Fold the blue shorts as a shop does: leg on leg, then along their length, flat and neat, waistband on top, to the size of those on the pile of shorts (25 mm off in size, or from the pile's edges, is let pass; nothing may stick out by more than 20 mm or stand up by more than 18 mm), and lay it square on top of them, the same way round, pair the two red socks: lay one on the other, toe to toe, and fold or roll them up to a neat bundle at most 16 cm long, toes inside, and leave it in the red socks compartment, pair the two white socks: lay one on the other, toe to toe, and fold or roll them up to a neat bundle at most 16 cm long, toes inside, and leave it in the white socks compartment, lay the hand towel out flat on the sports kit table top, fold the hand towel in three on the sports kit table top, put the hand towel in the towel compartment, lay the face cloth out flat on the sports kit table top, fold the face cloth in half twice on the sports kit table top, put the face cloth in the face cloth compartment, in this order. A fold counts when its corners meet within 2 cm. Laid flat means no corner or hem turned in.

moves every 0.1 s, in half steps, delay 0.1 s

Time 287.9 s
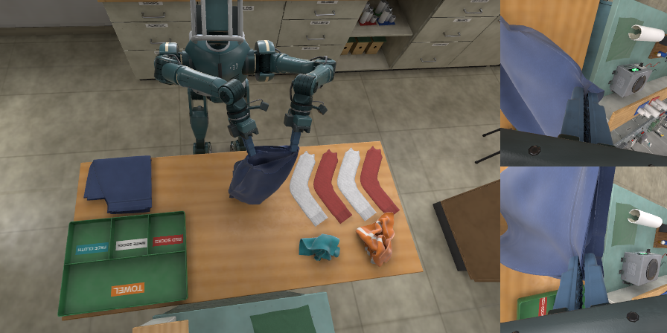C567 R518710347533577445541436435005e444695419 L554709352496576435510435424003e590709441

hold
hold
hold
hold
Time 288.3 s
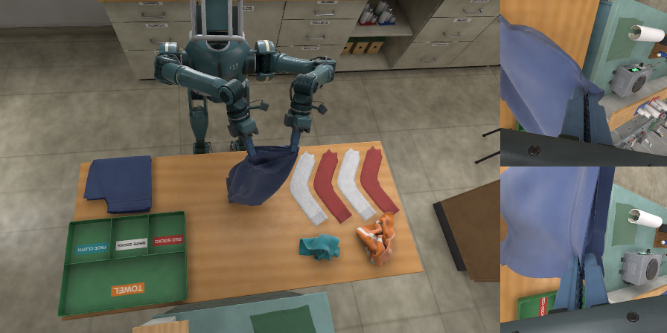C567 R518710347533577445541436435005e444696419 L554709352496576435510435424003e590709441

hold
hold
hold
hold
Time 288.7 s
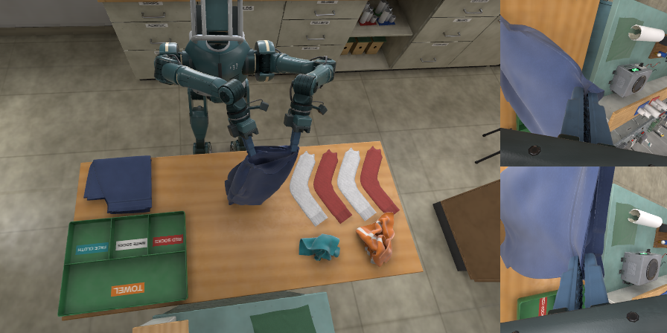C567 R518710347533577445541436435005e444696419 L554709352496576435510435424003e590709441

hold
hold
hold
hold
